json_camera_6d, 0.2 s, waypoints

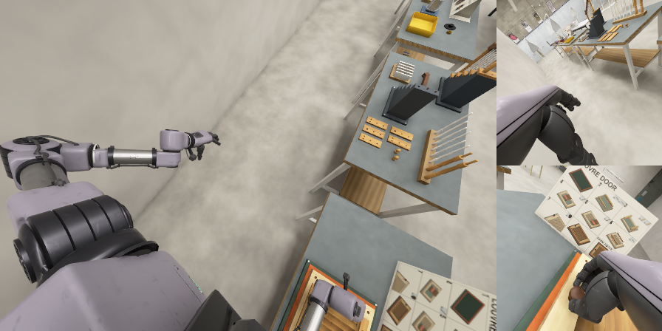R 423 574 727, 0 38 93, 87 46 -19, 21, tips 15 29 124, 22 65 125, 5 65 125, -12 43 56, -28 40 51. L -188 -74 790, 0 40 92, -67 68 -30, 96, tips 15 12 123, 26 -105 124, 5 -106 125, -16 -106 122, -40 -102 103. Base. Camera 954, 0 -40 -92
{"right": {"position": [0.423, 0.574, 0.727], "rotation": [0.495, -0.805, 0.327, 0.869, 0.459, -0.187], "gripper": 0.021, "thumb": [0.015, 0.029, 0.124], "index": [0.022, 0.065, 0.125], "middle": [0.005, 0.065, 0.125], "ring": [-0.012, 0.043, 0.056], "little": [-0.028, 0.040, 0.051]}, "left": {"position": [-0.188, -0.074, 0.790], "rotation": [0.740, 0.617, -0.268, -0.672, 0.679, -0.296], "gripper": 0.096, "thumb": [0.015, 0.012, 0.123], "index": [0.026, -0.105, 0.124], "middle": [0.005, -0.106, 0.125], "ring": [-0.016, -0.106, 0.122], "little": [-0.040, -0.102, 0.103]}, "base": [0.000, 0.000, 0.000]}

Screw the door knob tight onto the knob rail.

{"right": {"position": [0.424, 0.575, 0.729], "rotation": [0.780, -0.576, 0.246, 0.626, 0.720, -0.300], "gripper": 0.006, "thumb": [0.021, 0.068, 0.105], "index": [0.020, 0.046, 0.118], "middle": [0.005, 0.045, 0.116], "ring": [-0.012, 0.042, 0.057], "little": [-0.027, 0.039, 0.051]}, "left": {"position": [-0.188, -0.074, 0.790], "rotation": [0.740, 0.616, -0.270, -0.673, 0.678, -0.296], "gripper": 0.096, "thumb": [0.015, 0.012, 0.123], "index": [0.026, -0.105, 0.124], "middle": [0.005, -0.106, 0.125], "ring": [-0.016, -0.106, 0.122], "little": [-0.040, -0.102, 0.103]}, "base": [0.000, 0.000, 0.000]}
